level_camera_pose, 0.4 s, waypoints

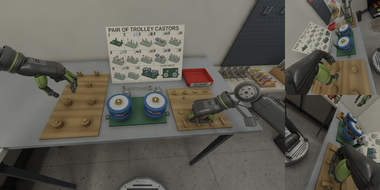R 242 487 273, 0 100 0, -99 0 10, 2, tips 18 34 106, 18 58 108, 6 43 67, -10 40 59, -21 40 54. L -279 312 298, 0 100 2, -83 1 -56, 40, tips 15 -20 124, 24 -74 126, 7 -75 126, -10 -40 66, -22 -39 59. Base. Head 0 48. Camera 489, 0 74 67, 100 0 0
R560622318500600500401500510002t500500500i500500500m500500500r500500500l500500500 L430578324500600502417501444040t500500500i500500500m500500500r500500500l500500500 B500500500 E500500

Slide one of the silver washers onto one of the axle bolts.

R558610319499600500401499510001t501503499i501496499m500501498r500502498l500501498 E501499
